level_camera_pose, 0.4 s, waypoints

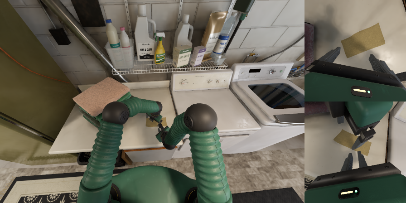R 56 769 374, -12 73 68, 78 -35 51, 20. L -7 761 443, -10 98 19, 81 19 -56, 108. Base. Head 2 49. Camera 838, -1 75 66, 100 2 0
R514692344488573568578465551020 L498690361490598519581519444108 B500500500 E500500

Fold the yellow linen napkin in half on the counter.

R509694344491566575593478530020 L503692363492599510594511468108
